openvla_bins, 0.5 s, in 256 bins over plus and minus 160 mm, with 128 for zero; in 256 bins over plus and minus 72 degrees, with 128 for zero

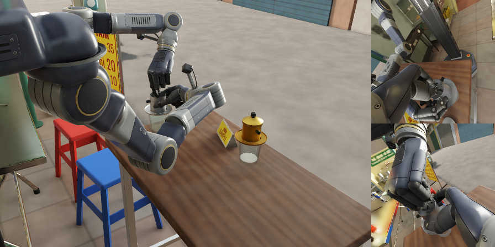R -90 -76 1187, -87 35 34, 15 -47 87, 49, tips 16 15 124, 24 79 125, 7 79 126, -10 43 56, -22 42 51. L -96 -106 1171, 1 88 47, 30 -45 84, 0, tips 16 -40 125, 17 -54 125, 6 -45 63, -10 -43 56, -22 -42 51. Base. Camera 1437, 0 -88 -48

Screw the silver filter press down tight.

128 128 128 128 128 128 91 128 128 128 128 128 128 128 128 128 128 128 128 128 128 128 128 128 128 128 139 134 1 128 131 129 127 124 129 128 128 128 128 128 128 128 128 128 128 128 128
